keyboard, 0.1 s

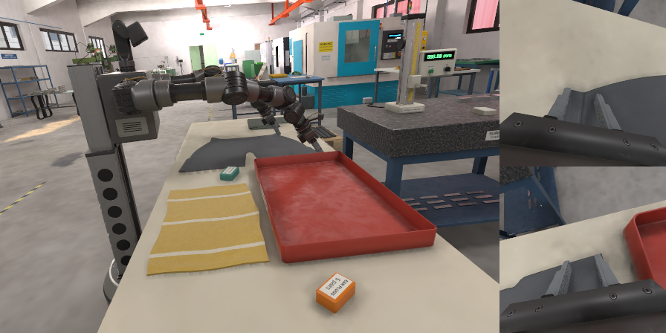R 280 415 1255, 53 85 5, 9 0 -100, 45. L 130 417 1647, 47 88 5, 10 0 -100, 45. Base. Camera 444, -2 35 94, 100 7 0

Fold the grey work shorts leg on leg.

R> f1
